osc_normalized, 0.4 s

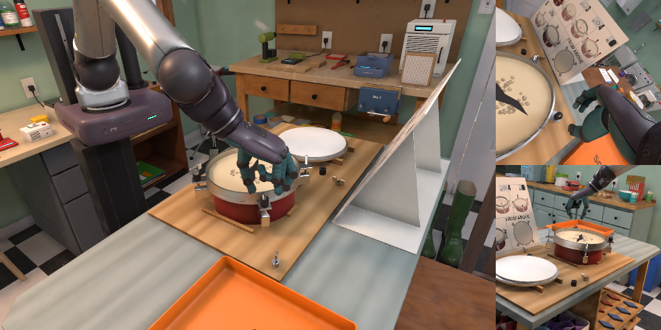R 682 29 142, 1 -1 -100, 69 73 0, 32, tips 15 23 125, 24 70 126, 6 70 125, -10 40 66, -22 39 60. Base. Camera 1024 -319 469, -64 58 -50, 69 72 -5

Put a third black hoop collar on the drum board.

[-0.073, 0.045, -0.196, -0.001, 0.006, 0.139, 0.31, 0.000, 0.000, 0.000, 0.000, 0.000, 0.000, 0.000, 0.000, 0.000, 0.000, 0.000, 0.000, 0.000, 0.000, 0.000, 0.000, 0.000, 0.000]
